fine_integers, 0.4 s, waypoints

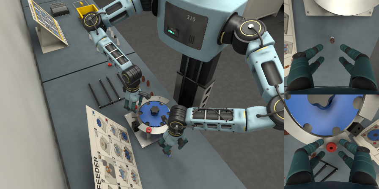R 342 -76 948, 0 0 -100, 95 33 0, 37, tips 19 -26 131, 19 27 131, -19 27 131, -19 -26 131. L 390 209 964, 0 0 -100, -95 31 0, 40, tips 19 28 131, 19 -29 131, -19 -28 131, -19 28 131. Base. Camera 742 396 1753, -46 -47 -76, -70 71 -2
34225,-7577,94819,18215,25576,42,3683,1854,-2649,13122,1857,2655,13097,-1857,2651,13115,-1857,-2633,13088,39036,20862,96411,18451,-25422,28,4049,1890,2817,13141,1857,-2852,13112,-1857,-2777,13067,-1857,2783,13087,0,0,0

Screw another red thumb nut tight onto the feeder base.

34165,-7546,94419,9716,29888,-10,3642,1858,-2638,13122,1857,2689,13125,-1857,2623,13110,-1857,-2668,13080,39033,20878,96409,18450,-25421,28,4029,1868,2796,13093,1857,-2855,13110,-1857,-2812,13073,-1857,2764,13080,3,-1,0
